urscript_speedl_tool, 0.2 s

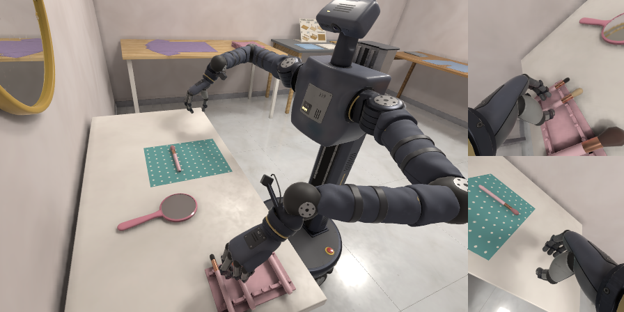R -131 482 1047, 2 100 -5, -91 0 -41, 39, tips 15 20 125, 21 74 125, 4 74 126, -12 75 122, -27 77 109. L 55 527 314, -1 100 0, 92 0 38, 26, tips 15 -26 125, 24 -68 126, 6 -68 125, -10 -40 66, -22 -39 60. Base. Camera 1382, 4 57 82, 100 -8 0

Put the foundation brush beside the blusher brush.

speedl(in_tool([0.000, 0.000, 0.000, 0.00, 0.00, 0.00]), a=5) # right
rq_move(150) # right
set_thumb([0.000, 0.000, 0.000]) # right
set_index([0.000, 0.000, 0.000]) # right
set_middle([0.000, 0.000, 0.000]) # right
set_ring([0.000, 0.000, 0.000]) # right
set_little([0.000, 0.000, 0.000]) # right
speedl(in_tool([-0.001, 0.003, 0.068, 0.00, 0.00, 0.00]), a=5) # left
rq_move(201) # left
set_thumb([-0.001, -0.031, 0.000]) # left
set_index([0.000, 0.025, 0.000]) # left
set_middle([0.000, 0.029, 0.000]) # left
set_ring([0.000, 0.000, 0.000]) # left
set_little([0.000, 0.000, 0.000]) # left
set_base([0.000, 0.000, 0.00])
